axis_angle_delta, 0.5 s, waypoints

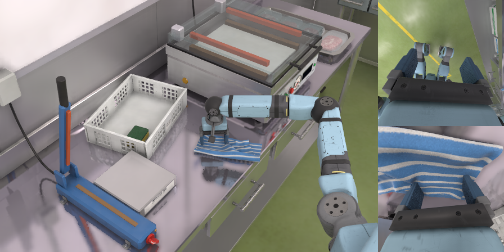R 313 -831 866, -2 0 -100, 100 -9 -2, 86. L 575 -14 1031, 0 0 -100, 0 -100 0, 94. Camera 609 420 2071, -11 -74 -66, -99 15 1

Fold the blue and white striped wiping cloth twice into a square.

right position: -0.8 0.0 -0.2; gripper: 9.4
left position: 0.0 0.0 0.0
